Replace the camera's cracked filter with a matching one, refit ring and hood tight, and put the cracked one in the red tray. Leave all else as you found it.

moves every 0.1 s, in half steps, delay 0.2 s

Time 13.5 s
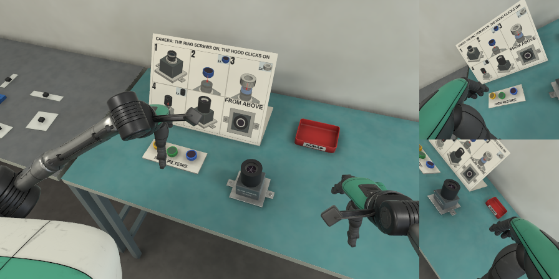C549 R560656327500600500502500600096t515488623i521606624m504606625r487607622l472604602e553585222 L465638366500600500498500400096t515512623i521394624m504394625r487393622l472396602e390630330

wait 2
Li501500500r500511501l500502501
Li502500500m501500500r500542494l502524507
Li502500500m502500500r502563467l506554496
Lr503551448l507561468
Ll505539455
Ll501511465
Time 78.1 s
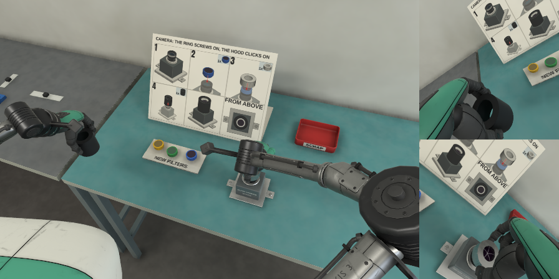C549 R517683375501600499524501597027t516518625i515575625m506545562r490542556l478541551e555592292 L401665393500600500481500402049t515486624i524421626m506423626r490457556l478458551e336621309

hold
R500498500500500500500
hold
hold
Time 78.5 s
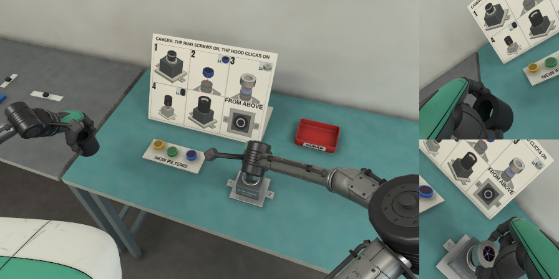C549 R517683375501600499518500598027t516517625i515575625m506545562r490542556l478541551e556592291 L401665393500600500481500402049t515486624i524421626m506423626r490457556l478458551e336621309

hold
R500496500
hold
R498494500
hold
R500498500
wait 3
Rt499515497i501485497r500501500
hold
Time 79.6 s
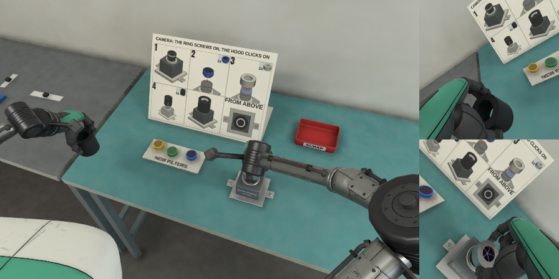C549 R517683375501600499519500598027t516517624i515574625m506545562r490543556l478541551e556592291 L401665393500600500481500402049t515486624i524421626m506423626r490457556l478458551e336621309

hold
hold
R500498500
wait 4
R500500500
hold
hold
hold
Rt500510499i501490499
Rt500502500i500498500
Rt500499500i500501500
Rt500499500i500501500
Rt500498500i500502500
Rt500498500i500502500
Rt500495500i500506500m500499503r500499502l500499501
Rt500497500m500499507r500499504l500499504
Rt500499500m500498507l500499503
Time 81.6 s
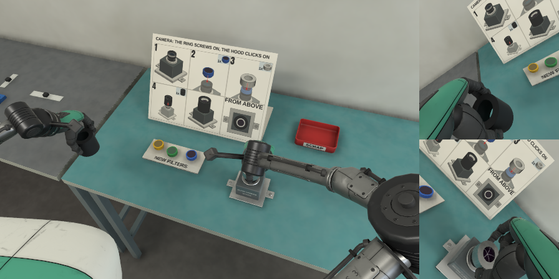C549 R517683375501600500518500598033t515513625i514577626m506545562r490543556l478541551e555592291 L401665393500600500481500402049t515486624i524421626m506423626r490457556l478458551e336621309

Ri501501500m500499507r500499506l501499505
Rm500500505r500499505l501499504
Rr500499505l501499504
Rm500501502r500500502l500500502
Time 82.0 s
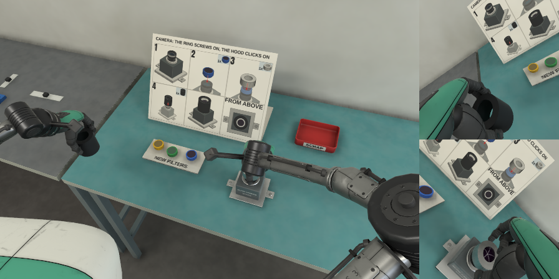C549 R517683375501600500518500598036t515511625i515582626m506543571r490541562l479540556e556592291 L401665393500600500481500402049t515486624i524421626m506423626r490457556l478458551e336621309

Rr500500501
Rr500500501l500500501
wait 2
R500498500500508500500
R500500498500532500500
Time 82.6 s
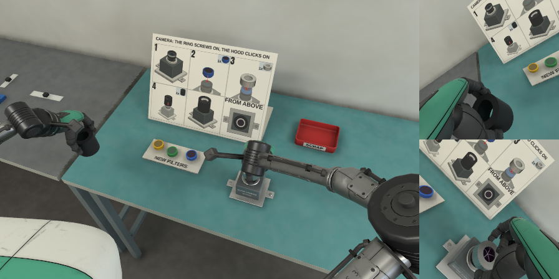C549 R517683375501600500518500598036t515512625i515582626m506544574r490540566l479539560e556592291 L401665393500600500481500402049t515486624i524421626m506423626r490457556l478458551e336621309

R500500498500554500500
R500500498500564500500
R500498500500566500500
R500498500500566500500
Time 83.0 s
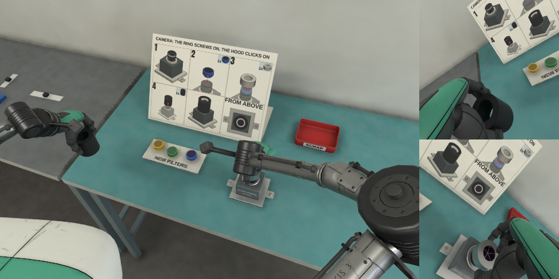C549 R517683375501600499547500588036t515512625i515582626m506544574r490540566l479539560e551591296 L401665393500600500481500402049t515486624i524421626m506423626r490457556l478458551e336621309

R498498500500566498500
R498500500500568498500
R500500500500568500500
R500500500500558500500
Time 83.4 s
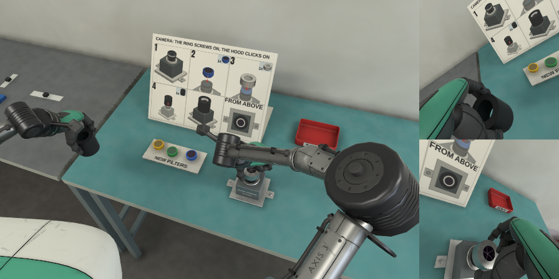C549 R517683375501600499582500557036t515512625i515582626m506544574r490540566l479539560e543590305 L401665393500600500481500402049t515486624i524421626m506423626r490457556l478458551e336621309

R500498500500534500500
hold
R500498498498502500500
hold
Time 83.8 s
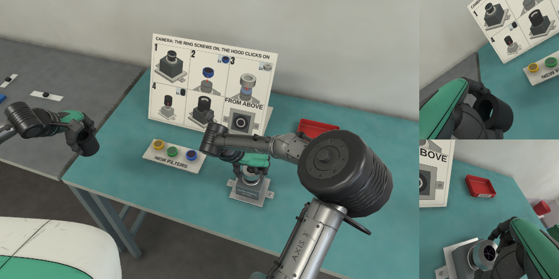C549 R517683375500600499594500533036t515512625i515582626m506544574r490540566l479539560e538591309 L401665394500600500481500402049t515486624i524421626m506423626r490457556l478458551e336621309

hold
R500500500
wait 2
Rt500503500i500496500
Rt500504500i500495500
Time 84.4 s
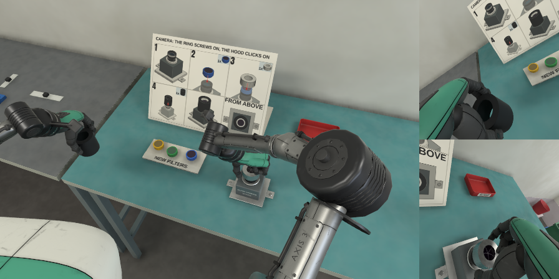C549 R517683375500600499594500533036t515512625i515582626m506544574r490540566l479539560e538591309 L401665393500600500481500402049t515486624i524421626m506423626r490457556l478458551e336621309

Rt500505500i500495500
Rt500504500i500495500
Rt500504500i500499500
Rt500504500
Rt499501500i500497500
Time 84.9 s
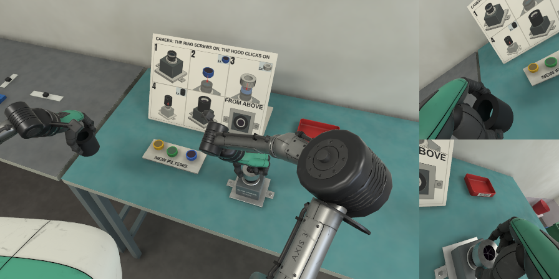C549 R516683375500600499594500533028t515517625i515578626m506544574r490540566l479539560e538591309 L401665393500600500481500402049t515486624i524421626m506423626r490457556l478458551e336621309

Rt500506499i501491499m500500499r500500499l500500499
Rt500512498i501486498m500500497r500500497l500500497
Rt501514497i502484497l501500497
Rt501515497i502483497m500500497r500500497
Rm500500497r500500497l501501497
Rm500500497
Rm500500497r500500497l500500498
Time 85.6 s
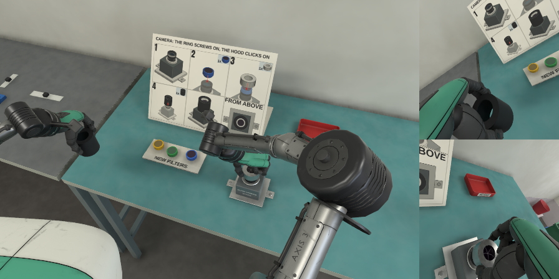C549 R517683375500600499594500533026t516519624i515576626m506544570r490540562l480539556e538591309 L401665393500600500481500402049t515486624i524421626m506423626r490457556l478458551e336621309

Rm500500497r500500497l500500498
hold
Rm500500497r500501497l500501498
hold
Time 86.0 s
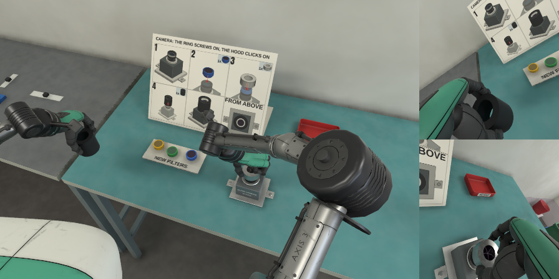C549 R517683375500600499594500533026t516519624i515576626m506544566r490540559l479540553e538591309 L401665393500600500481500402049t515486624i524421626m506423626r490457556l478458551e336621309

hold
Rm500501498r499501499l500501499
hold
hold
Rr500501499
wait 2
R500498500500492500500
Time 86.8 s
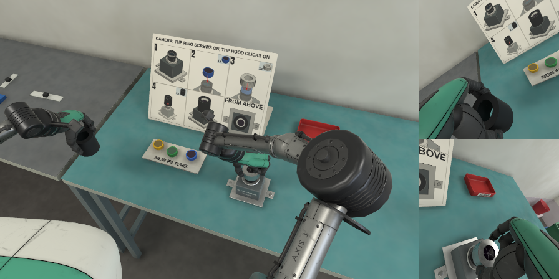C549 R517683375500600499594500533027t516519624i515576626m506545563r490542556l479541551e538591309 L401665393500600500481500402049t515486624i524421626m506423626r490457556l478458551e336621309

R500498500500468500500
R500498500500446500500
R500498498500436500500
R500498498500434500500
R500498498500432502500
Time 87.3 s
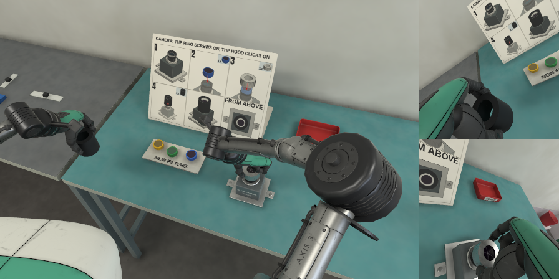C549 R517683375501600498583500555027t515518624i515576626m506545563r490542556l479541551e543590304 L401665393500600500481500402049t515486624i524421626m506423626r490457556l478458551e336621309

R500498498500432502500
R500498498502434500500
R500498498502434500500
R500498498500440500500
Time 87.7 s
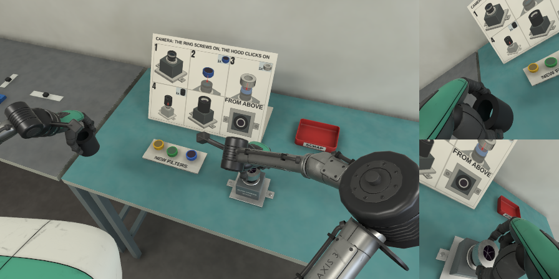C549 R517683375501600499550501587027t516518624i515576626m506545563r490542556l479541551e552591295 L401665393500600500481500402049t515486624i524421626m506423626r490457556l478458551e336621309

R500498498500464502500
hold
hold
R500498500500500500500
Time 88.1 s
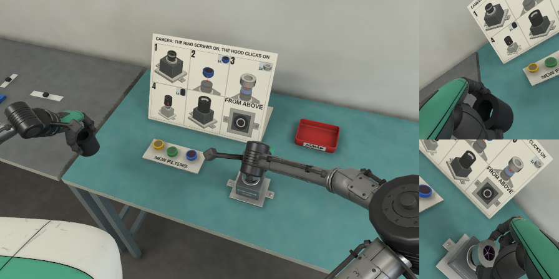C549 R517683375501600500519500598027t516518624i516576626m506545563r490542556l479541551e556593290 L401665393500600500481500402049t515486624i524421626m506423626r490457556l478458551e336621309

hold
hold
R498496500
hold
R500494500
R500498500
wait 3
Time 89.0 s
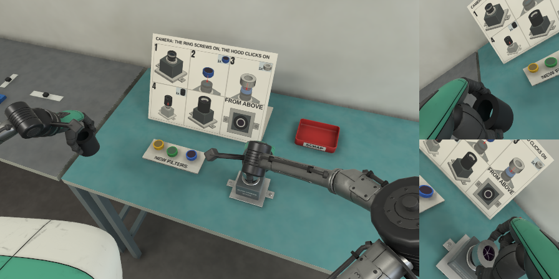C549 R517683375501600500519500598027t516518624i516575626m506545563r490542556l479541551e556593290 L401665393500600500481500402049t515486624i524421626m506423626r490457556l478458551e336621309

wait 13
Rt500509499i501491499
Rt500502500i500498500
Rt500499500i500501500
Rt500499500i500501500
Rt500498500i500502500
Rt500498500i500502500
Rt500495500i500505500m500499503r500499502l500499502
Rt500497500i500504500m500499506r500499504l500499503
Rr500497505l501497504
Rm500500506r500499506l500499505
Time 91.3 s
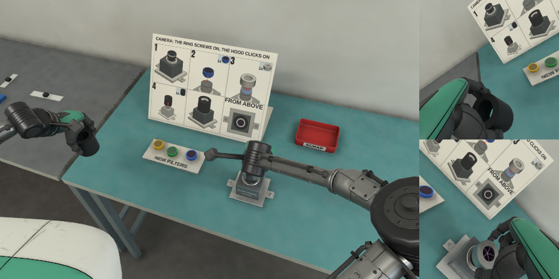C549 R517682375501600500519500598035t516513625i515580626m506544564r490542557l478541552e556593290 L401665393500600500481500402049t515486624i524421626m506423626r490457556l478458551e336621309

Rm500500506
Rt499500500r500501503l500500503
Rm500500503r500500502
Rr500500502l500500502
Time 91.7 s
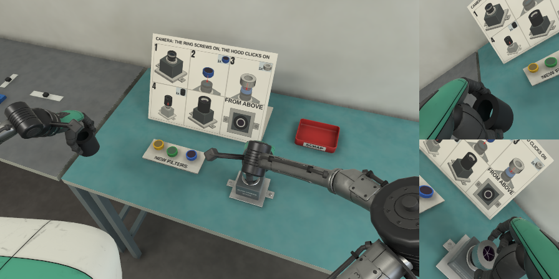C549 R517683375501600500519500598036t516512625i515582626m506544573r490540564l478539558e556593290 L401665393500600500481500402049t515486624i524421626m506423626r490457556l478458551e336621309

Rl500500501
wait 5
R500500500500510500500
R500500500500534500500
R500500500500554500500
R500500500500566500500
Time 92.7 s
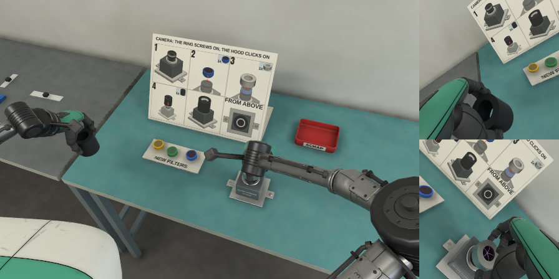C549 R517683375501600500523500597036t515512625i515582626m506544574r490540566l478539559e555592292 L401665393500600500481500402049t515486624i524421626m506423626r490457556l478458551e336621309

R500500500500568500500
R500498500500566498500
R500498498500566498500
R500498500500566500500
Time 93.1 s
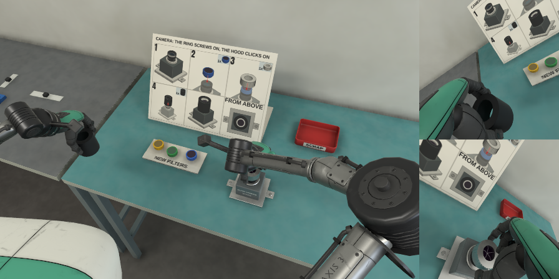C549 R517683375500600499563500578036t515512625i515582626m506544574r490540566l478539559e548591300 L401665393500600500481500402049t515486624i524421626m506423626r490457556l478458551e336621309

R498500500500566500500
R498500500498558500500
R500500500498534498500
hold
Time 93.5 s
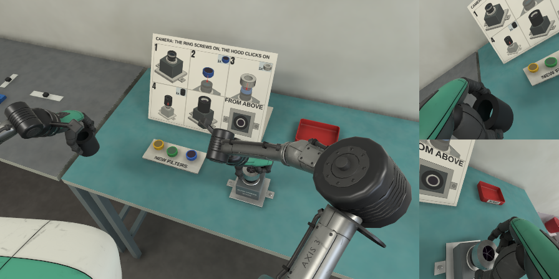C549 R517683375500600499591500542036t515512625i515582626m506544574r490540566l478539559e539591308 L401665393500600500481500402049t515486624i524421626m506423626r490457556l478458551e336621309

R502498500500500500500 Li498523495m499520493
hold
hold
hold
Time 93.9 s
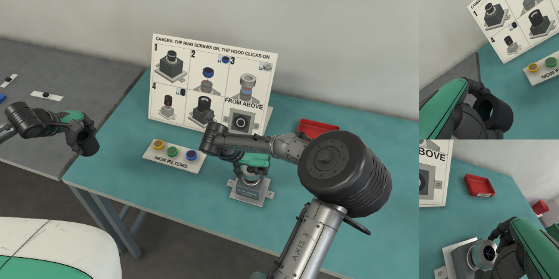C549 R517683375500600499594500533036t515512625i515582626m506544574r490540566l478539559e538591309 L401665393500600500481500402049t515486624i524421626m506423625r490457556l478458551e336621309

hold
Rt500504500i499496500
Rt500505500
Ri500495500
Rt500504500i500494500
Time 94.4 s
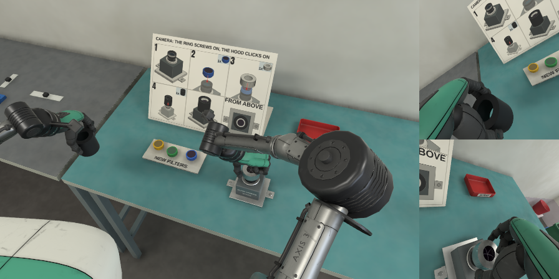C549 R517683375500600499594500533032t515515625i515579626m506544574r490540566l478539559e538591309 L401665393500600500481500402049t515486624i524421626m506423625r490457556l478458551e336621309

Rt500504500i500494500
Rt500501500i500497500
Rt500506499i501492498m500500499r500500499
Rt501512498i502487497m500500497r500500497l501500497
Rt501514498i502485497
Rm500500497r500500497
Rt501515497i502484497m500500497r500500497l501501497
Rm500500497
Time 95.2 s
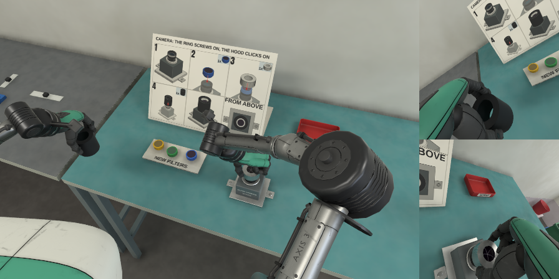C549 R517683375500600499594500533027t515517624i515575625m506544571r490540563l479539557e538591309 L401665393500600500481500402049t515486624i524421626m506423625r490457556l478458551e336621309

Rm500500497r500500497
Rm500500497r500501497l500500498
hold
Rm500500497r500501497l500500498
